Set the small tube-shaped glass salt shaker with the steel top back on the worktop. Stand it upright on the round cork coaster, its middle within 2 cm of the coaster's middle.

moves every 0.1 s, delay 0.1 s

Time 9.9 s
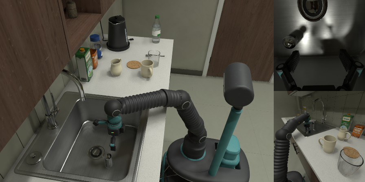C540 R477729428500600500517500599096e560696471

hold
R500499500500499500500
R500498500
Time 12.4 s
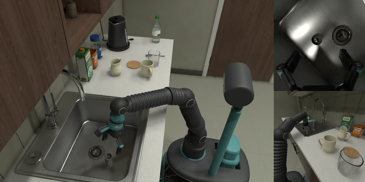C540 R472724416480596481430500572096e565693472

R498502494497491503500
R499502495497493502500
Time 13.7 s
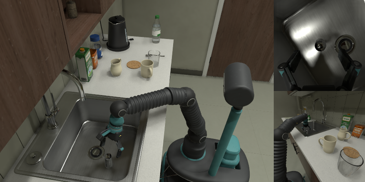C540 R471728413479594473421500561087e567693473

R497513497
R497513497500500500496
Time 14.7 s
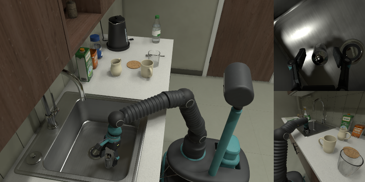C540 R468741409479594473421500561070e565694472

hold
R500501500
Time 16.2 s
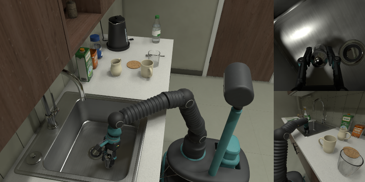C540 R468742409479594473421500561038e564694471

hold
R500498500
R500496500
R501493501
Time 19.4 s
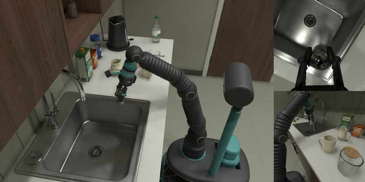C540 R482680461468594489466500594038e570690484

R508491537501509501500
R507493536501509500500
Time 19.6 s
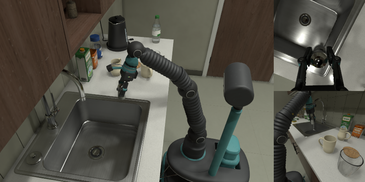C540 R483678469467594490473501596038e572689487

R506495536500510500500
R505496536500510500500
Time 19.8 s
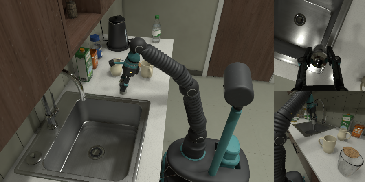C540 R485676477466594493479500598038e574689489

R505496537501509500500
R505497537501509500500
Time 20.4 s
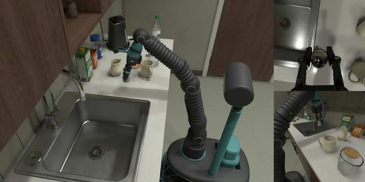C540 R488674500466594500500501600038e576688494

R505498537500509500500
R504499537500509500500
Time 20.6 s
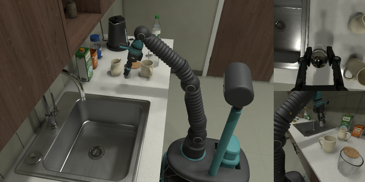C540 R489674508466594502507500600038e576688496

R504499537501509500500
R504500537501509499500
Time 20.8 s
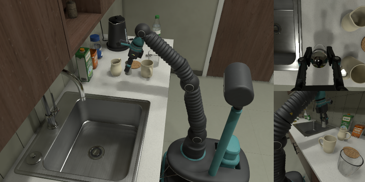C540 R490673516466594504513501599038e576688498

R504501537500509499500
R504502537500509500500
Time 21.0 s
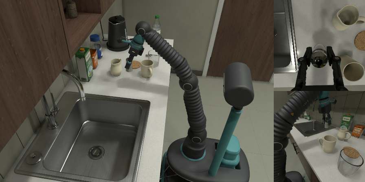C540 R491673523467594507520500598038e574689500

R504502537501509500500
R504503537501508500500
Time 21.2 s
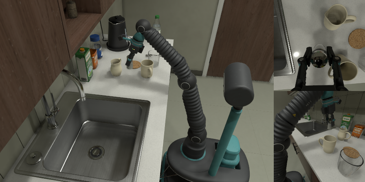C540 R492674531467594508526501597038e573689503

R504503537501508500500
R505503536500507500500
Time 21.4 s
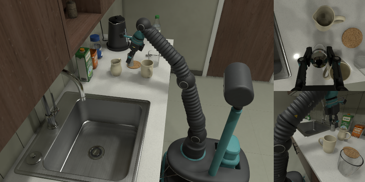C540 R493675539468594511532500595038e572690506

R503505535500507500500
R503506533501507500500
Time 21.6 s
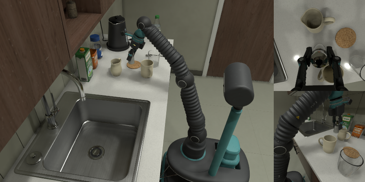C540 R494675547468594512537500593038e571691509

R503506531501506500500
R503506529500505500500
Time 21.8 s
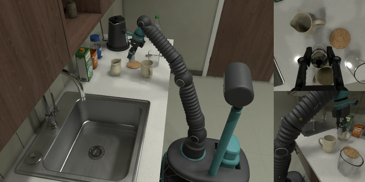C540 R494677554469594514541500591038e570692512

R503506527500505500500
R502507524500504500500
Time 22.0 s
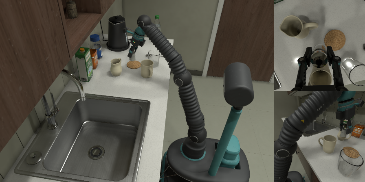C540 R495678559469594515544500590038e569693514

R502507521501503500500
R502507519501503500500
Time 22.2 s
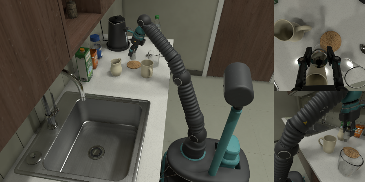C540 R495679565470594516548500588038e568693517

R501507517
R501508515500502500500
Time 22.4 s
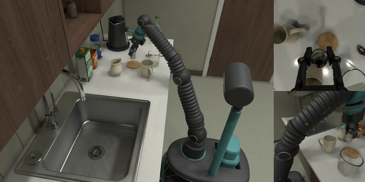C540 R496681569470594517549500587038e569693518

R501507513500502500500
R501506511
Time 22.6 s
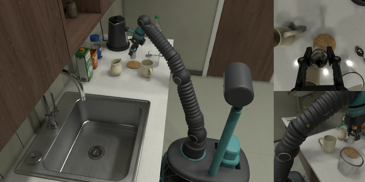C540 R496683573471594517550500586038e569694519

R500507510500501500500
R501505508
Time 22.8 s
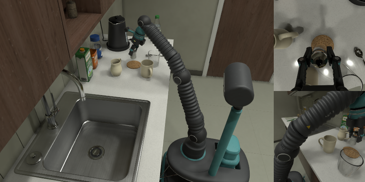C540 R496684575471594518551500586038e569694519

R501504506
R500503504
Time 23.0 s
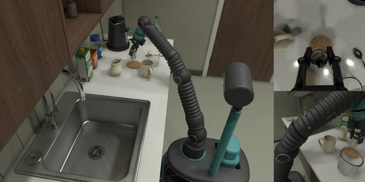C540 R496685577471594518552500585038e569694520

hold
hold
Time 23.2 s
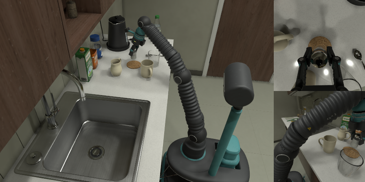C540 R496686578471594518552500585038e570694520

hold
R500501500
R501503500
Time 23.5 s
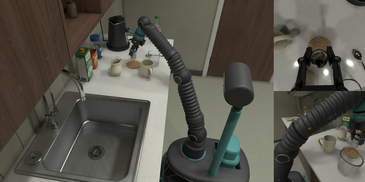C540 R496686578471594518552500585038e570694520

R501504500
R501504499
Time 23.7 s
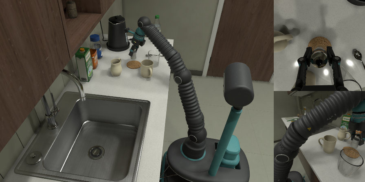C540 R496687578471594518552500585038e570693519

R501505499
R501506499
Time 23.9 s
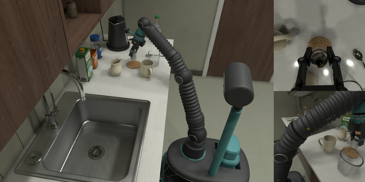C540 R496688578471594518552500585038e572693518

R500506500
R500505500
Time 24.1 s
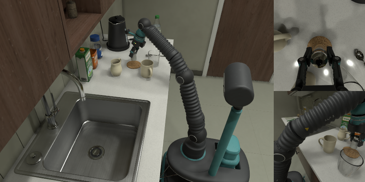C540 R497689578471594518552500585038e573692517

R501505500
R501505500
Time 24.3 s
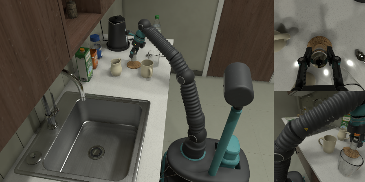C540 R497691578471594518552500585038e574691517

R500505500
R500505500
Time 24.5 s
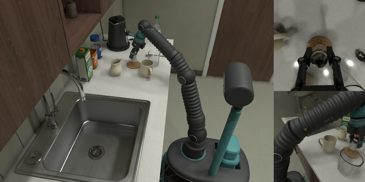C540 R497692578471594518552500585038e575691516

R500504500
R500504500
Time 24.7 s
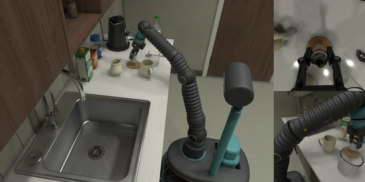C540 R497693578471594518552500585038e575691515

R500504500
R500503500
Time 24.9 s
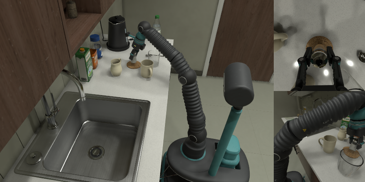C540 R497694578471594518552500585038e576690515

R500503500
R500503500
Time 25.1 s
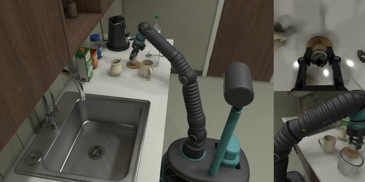C540 R497695578471594518552500585038e577690514

R500502500
R500502500
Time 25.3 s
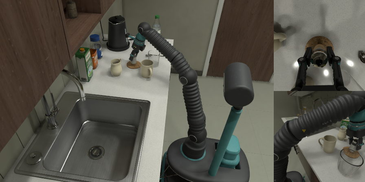C540 R497695578471594518552500585038e577690514

hold
R500501500
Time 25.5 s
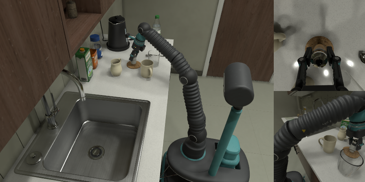C540 R497696578471594518552500585038e577690514

R500501500
R500501500
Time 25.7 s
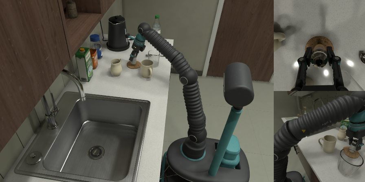C540 R497696578471594518552500585038e577690514

R500501500
R500501500
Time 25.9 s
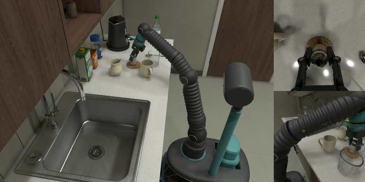C540 R496697578471594518552500585038e577690514

R500501499
R501501499
